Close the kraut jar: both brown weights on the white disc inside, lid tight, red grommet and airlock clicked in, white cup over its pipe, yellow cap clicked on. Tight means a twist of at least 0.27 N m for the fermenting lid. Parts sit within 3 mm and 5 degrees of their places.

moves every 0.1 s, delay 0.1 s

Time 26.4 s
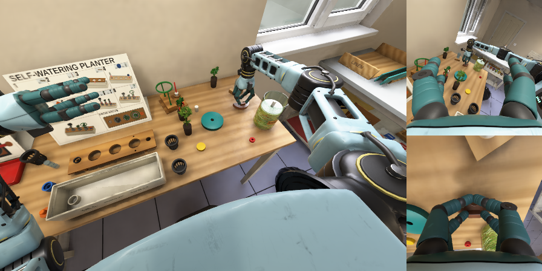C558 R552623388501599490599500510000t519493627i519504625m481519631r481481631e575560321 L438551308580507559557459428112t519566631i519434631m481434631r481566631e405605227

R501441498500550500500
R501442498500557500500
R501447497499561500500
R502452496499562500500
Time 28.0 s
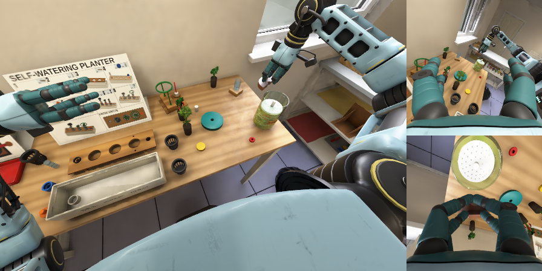C558 R571585365495599509418501443000t519493627i519504625m481519631r481481631e611548295 L438550308580507559557459428112t519566631i519434631m481434631r481566631e405605227

R521503473499527501500
R511502485
R503501494
hold
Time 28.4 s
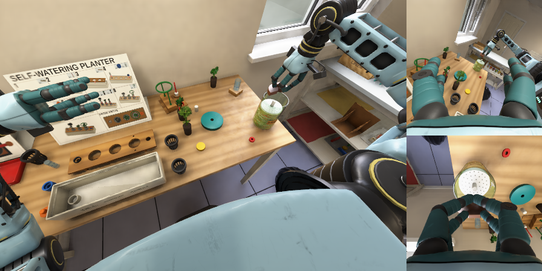C558 R577586359496599510407500464000t519493627i519504625m481519631r481481631e615549288 L438550308580507559557460428112t519566631i519434631m481434631r481566631e405605227

hold
hold
hold
hold
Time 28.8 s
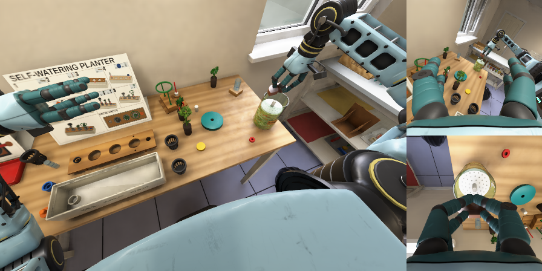C558 R577586359496599509407500464000t519493627i519504625m481519631r481481631e615549288 L438550308580507560557460428112t519566631i519434631m481434631r481566631e405605227

hold
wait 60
R499505498
R499511498500500499500
R500515498
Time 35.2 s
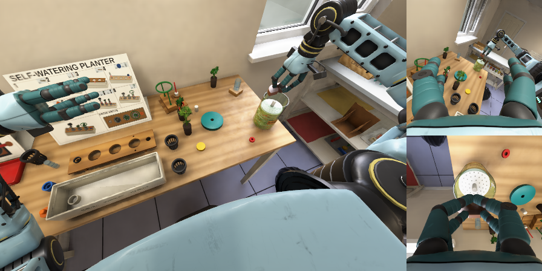C558 R577587359496599509407500464000t519493627i519504625m481519631r481481631e615549288 L438550308580507560557459428112t519566631i519434631m481434631r481566631e405605227

R500515499
R500516499
R500517498
R500519498
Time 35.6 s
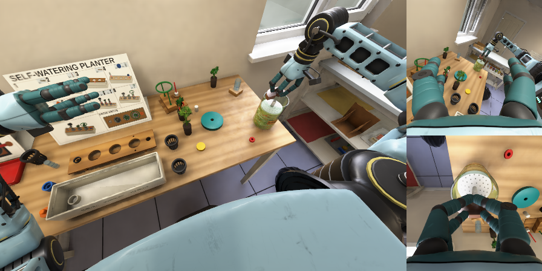C558 R577593359497600509407500464000t519493627i519504625m481519631r481481631e615549287 L438550308580507560557459428112t519566631i519434631m481434631r481566631e405605227

R500520498
R500519498
R499517498
R499513498
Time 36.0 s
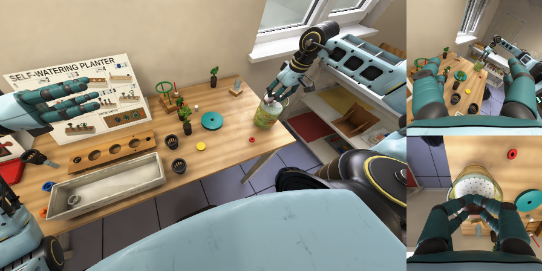C558 R577600359497600509407500464000t519493627i519504625m481519631r481481631e616550286 L438550308580507560557459428112t519566631i519434631m481434631r481566631e405605227

R499509498
R500505499
hold
hold
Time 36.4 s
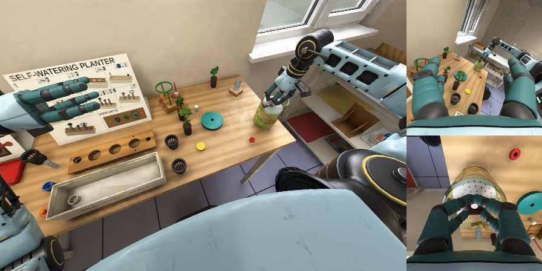C558 R577603359497600509407500464000t519493627i519504625m481519631r481481631e616550286 L438550308580507560557460428112t519566631i519434631m481434631r481566631e405605227

hold
hold
hold
R499500499
hold
hold
hold
Rr500527487
Ri500490494
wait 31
Rt500506497i500491495 L489505493497500501500t500493500i500507500m500507500r500493500
R500499499500499500500t500500499i500498499m500481492r500519492 L477511488493500501500t500488500i500512500m500512500r500488500
Rt500490503i500511504m500495498r500505498 L463519481487499502500t500488500i500512500m500512500r500488500
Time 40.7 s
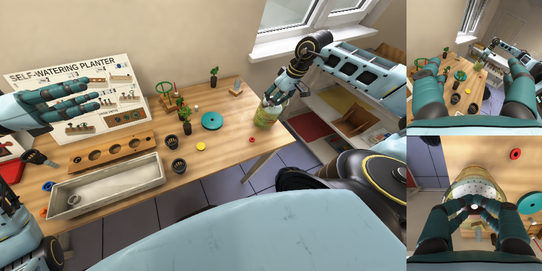C558 R577603359497599509407500463000t519492627i519504625m481519631r481481631e616550286 L435552307580509559557458430104t519560631i519439631m481439631r481561631e404604226

Rt500485504i500519505m500504500r500496500 L452524476483499503500t500489500i500511500m500511500r500489500
R499498499t500486504i500518505m500504500r500495500 L443528471478497504500t500489500i500511500m500511500r500489500
R499495499m500504500 L437532468473496505500t500489500i500511500m500511500r500489500
R500486499 L435533466468494506500t500489500i500511500m500511500r500489500
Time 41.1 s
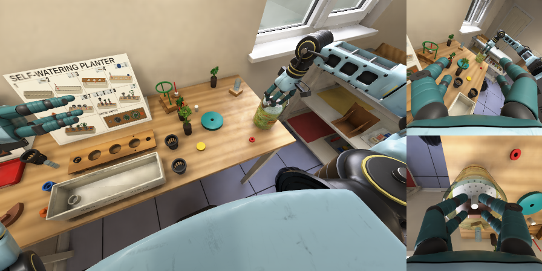C558 R577603359496600509407500463028t519477631i519521630m481523631r481477631e616550286 L418561299578525558561445442076t519545631i519453631m481453631r481547631e397600216

R500475499500501500500m500501500 L434533466465493506500t500489500i500511500m500511500r500489500
R500465499 L436532467463490507500t500489500i500511500m500511500r500489500e465451461
R500462499m500499500 L438532468461488508500t500490500i500511500m500511500r500489500e465441459
R500471499r500501500 L440531469461485510500t500495500i500505500m500505500r500495500e468433459
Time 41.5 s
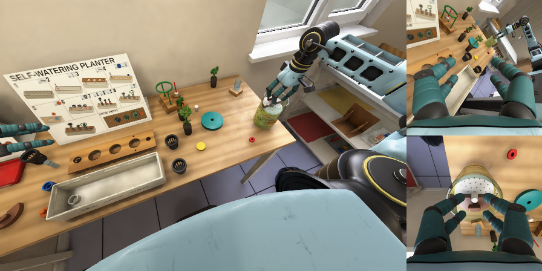C558 R577595359496599509407500463030t519476631i519523631m481524631r481476631e615549287 L399572290571548551567433469054t519534631i519464631m481463631r481537631e387587204

L443530470461483511500t500497500i500505500m500505500r500495500e475437471
L445530472462481511500t500497499i500504499m500504499r500496499
R501499499 L446531473464479512500t500493498i500511498m500511498r500489498e486446487
L445533473465477513500t500497499i500504499m500504499r500496499e490445489
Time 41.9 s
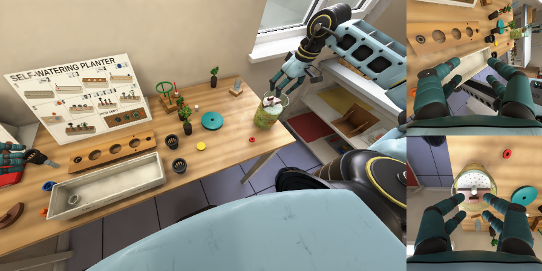C558 R577589359496600509407500464030t519476631i519523631m481523631r481477631e615549288 L380583280557574536576436512043t519529631i519470631m481470631r481530631e380569197

L444536472467475515500t500502500i500500501m500500501r500500501e492448494
L441539470469473516500t500504501i500497501m500497501r500503501e495469501
L439543468472473517500
L439545468475474516500
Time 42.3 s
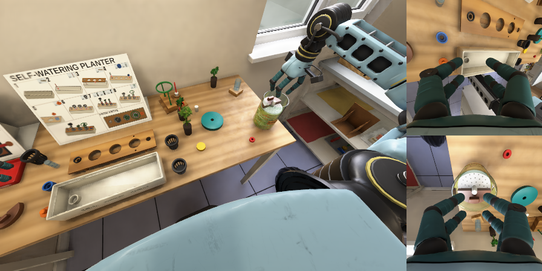C558 R577589359496600509407500464030t519476631i519523631m481523631r481477631e615549288 L361595271537591518575460553040t519529631i519472631m481472631r481528631e378557196

L440547469479477516500
L442547471482479515500
L446546473485482514500
L453541476489486512500
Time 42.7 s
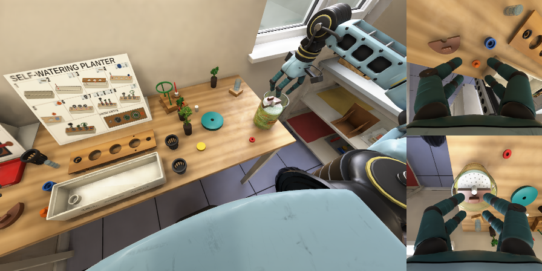C558 R577589359497600509407500464030t519476631i519523631m481523631r481477631e615549288 L341611261519598502561486578042t519529631i519471631m481471631r481529631e378563200

L462534481492489510500
L476522488495493507500
L488511494497497504500
hold
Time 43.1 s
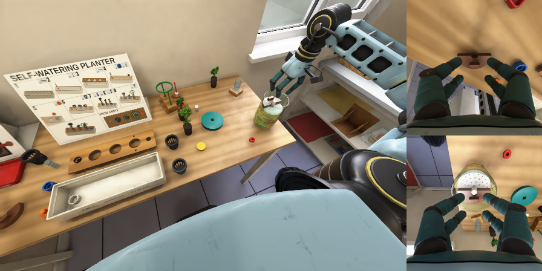C558 R577589359497600509407500464030t519476631i519523631m481523631r481477631e615549288 L329621255510599495552499586042t519529631i519471631m481471631r481529631e378567204

hold
hold
hold
hold
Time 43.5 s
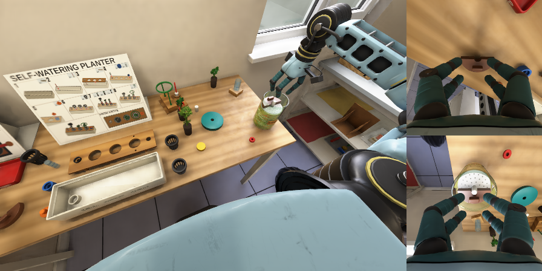C558 R577589359497600509407500464030t519476631i519523631m481523631r481477631e615549288 L328622255509599495552500585042t519529631i519471631m481471631r481529631e378567204

L504505500
L508511501500501501500
L509516502
L508517501
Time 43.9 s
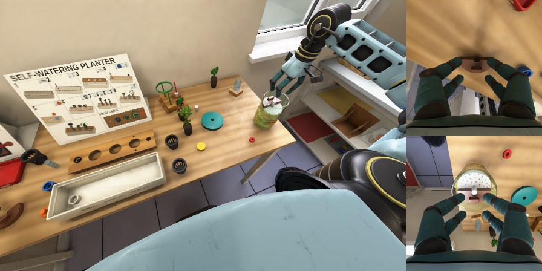C558 R577589359497600509407500464030t519476631i519523631m481523631r481477631e615549288 L330624255508599494553500585042t519529631i519471631m481471631r481529631e379567203

L505518501
L503518500
L501515500
L501511499
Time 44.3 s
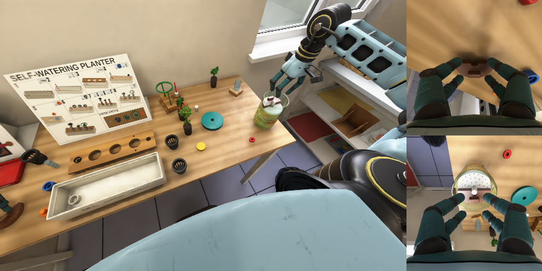C558 R577589359497600509407500464030t519476631i519523631m481523631r481477631e615549288 L331630255508599494553500585042t519529631i519471631m481471631r481529631e379569203

hold
L501502499500501500500
hold
hold
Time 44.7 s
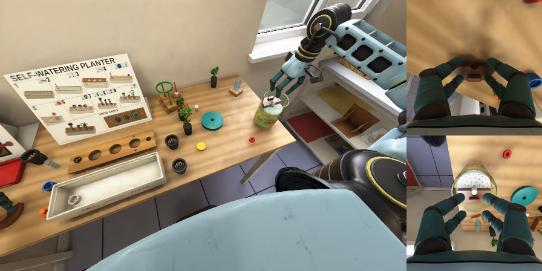C558 R577589359497600509407500464030t519476631i519523631m481523631r481477631e615549288 L331632256508599494553500585042t519529631i519471631m481471631r481529631e379570204

hold
hold
hold
L501499498
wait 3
